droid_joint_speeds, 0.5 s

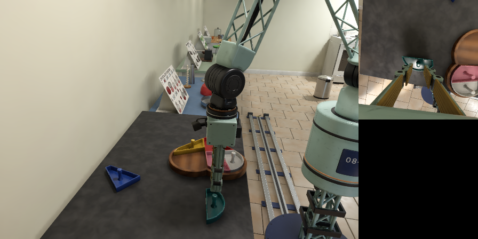R joints 54 41 116 1 23 30, 434 -552 118, 0 1 -100, -100 -10 0, 41. Torso joints 227. Base. Camera 1123 -543 646, -89 -18 -42, -20 98 1

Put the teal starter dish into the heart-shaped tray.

[0.00, 0.11, 0.02, 0.00, -0.14, 0.00, 0.79, 0.000, 0.000, 0.000, 0.000]
